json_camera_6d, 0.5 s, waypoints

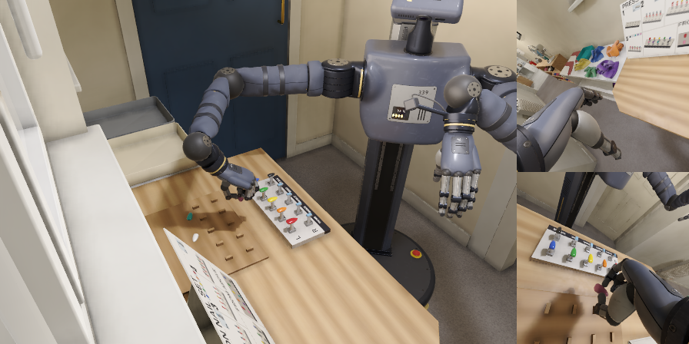R -47 78 1189, 1 81 58, 99 -9 10, 5, tips 17 31 106, 18 59 108, 6 44 68, -10 42 60, -21 40 54. L 402 47 929, 2 80 59, 18 -59 79, 96, tips 15 12 123, 21 -106 124, 4 -106 125, -13 -107 122, -28 -104 102. Base. Camera 873, -2 -80 -59
{"right": {"position": [-0.047, 0.078, 1.189], "rotation": [-0.130, -0.574, 0.809, 0.991, -0.087, 0.097], "gripper": 0.005, "thumb": [0.017, 0.031, 0.106], "index": [0.018, 0.059, 0.108], "middle": [0.006, 0.044, 0.068], "ring": [-0.010, 0.042, 0.060], "little": [-0.021, 0.040, 0.054]}, "left": {"position": [0.402, 0.047, 0.929], "rotation": [-0.983, -0.092, 0.159, 0.183, -0.586, 0.789], "gripper": 0.096, "thumb": [0.015, 0.012, 0.123], "index": [0.021, -0.106, 0.124], "middle": [0.004, -0.106, 0.125], "ring": [-0.013, -0.107, 0.122], "little": [-0.028, -0.104, 0.102]}, "base": [0.000, 0.000, 0.000]}

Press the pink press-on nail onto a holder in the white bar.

{"right": {"position": [0.002, 0.079, 1.187], "rotation": [-0.662, -0.436, 0.610, 0.750, -0.396, 0.530], "gripper": 0.003, "thumb": [0.017, 0.032, 0.106], "index": [0.018, 0.057, 0.107], "middle": [0.006, 0.044, 0.068], "ring": [-0.010, 0.042, 0.059], "little": [-0.021, 0.040, 0.055]}, "left": {"position": [0.402, 0.047, 0.929], "rotation": [-0.983, -0.093, 0.158, 0.183, -0.586, 0.789], "gripper": 0.096, "thumb": [0.015, 0.012, 0.123], "index": [0.021, -0.106, 0.124], "middle": [0.004, -0.106, 0.125], "ring": [-0.013, -0.107, 0.122], "little": [-0.028, -0.104, 0.102]}, "base": [0.000, 0.000, 0.000]}
